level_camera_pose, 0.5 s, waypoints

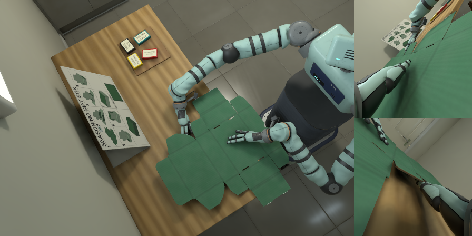R -78 1343 415, 2 95 -31, 4 -31 -95, 24, tips 47 87 63, 22 120 81, 3 128 86. L 196 1338 348, -27 96 -2, 96 28 8, 25, tips 47 -87 62, 22 -120 81, 4 -128 86. Base. Camera 2190, -8 94 33, 100 9 0
R480836354502595469504469405024t500500500i500500500m500500500 L549834337473596498596528508025t500500500i500500500m500500500 B500500500

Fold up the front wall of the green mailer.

R480836353502595469504469405024m500501499 L549839337473596498596527507026i501499499m499498497 B499501500
